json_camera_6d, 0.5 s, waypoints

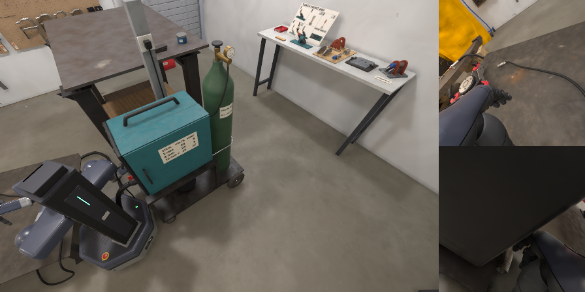R -807 202 1968, 2 64 77, -58 -62 53, 57, tips 15 -2 125, 15 96 125, 6 44 74, -10 40 66, -21 40 59. L -1282 434 1088, 2 63 78, 88 36 -31, 96, tips 15 12 123, 21 -106 124, 4 -106 125, -13 -107 122, -28 -104 102. Base. Camera 1697, -1 -63 -78
{"right": {"position": [-0.807, 0.202, 1.968], "rotation": [-0.818, 0.450, -0.358, -0.575, -0.621, 0.533], "gripper": 0.057, "thumb": [0.015, -0.002, 0.125], "index": [0.015, 0.096, 0.125], "middle": [0.006, 0.044, 0.074], "ring": [-0.010, 0.040, 0.066], "little": [-0.021, 0.040, 0.059]}, "left": {"position": [-1.282, 0.434, 1.088], "rotation": [0.478, -0.690, 0.544, 0.878, 0.364, -0.310], "gripper": 0.096, "thumb": [0.015, 0.012, 0.123], "index": [0.021, -0.106, 0.124], "middle": [0.004, -0.106, 0.125], "ring": [-0.013, -0.107, 0.122], "little": [-0.028, -0.104, 0.102]}, "base": [0.000, 0.000, 0.000]}

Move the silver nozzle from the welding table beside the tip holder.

{"right": {"position": [-0.826, 0.189, 1.993], "rotation": [-0.812, 0.458, -0.361, -0.582, -0.687, 0.436], "gripper": 0.057, "thumb": [0.015, -0.002, 0.125], "index": [0.015, 0.096, 0.125], "middle": [0.006, 0.044, 0.074], "ring": [-0.010, 0.040, 0.065], "little": [-0.021, 0.040, 0.058]}, "left": {"position": [-1.281, 0.435, 1.088], "rotation": [0.473, -0.691, 0.546, 0.881, 0.360, -0.308], "gripper": 0.096, "thumb": [0.015, 0.012, 0.123], "index": [0.021, -0.106, 0.124], "middle": [0.004, -0.106, 0.125], "ring": [-0.013, -0.107, 0.122], "little": [-0.028, -0.104, 0.102]}, "base": [0.000, 0.000, 0.000]}
